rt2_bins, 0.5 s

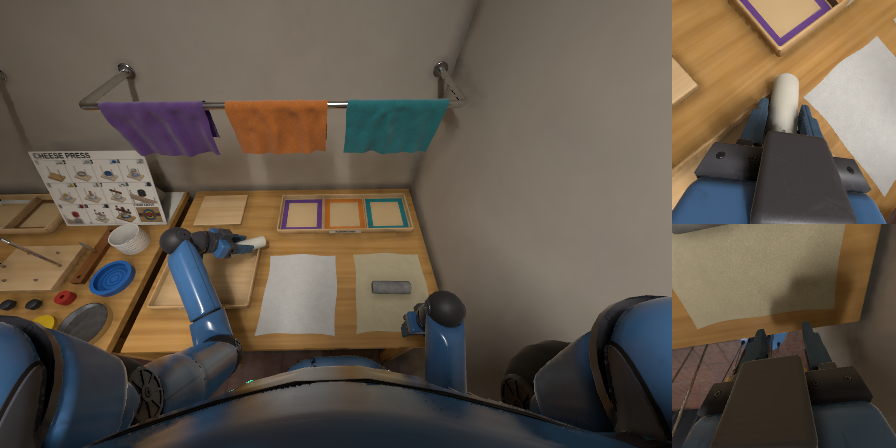R 236 -235 63, 0 0 -100, 0 -100 0, 50. L 532 307 89, 41 -49 -77, -77 -64 0, 44. Base. Camera 104 -2 778, 59 -2 -80, -3 -100 0

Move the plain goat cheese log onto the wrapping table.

0 128 128 128 128 128 128 119 76 66 121 128 128 61 151 128 128 128
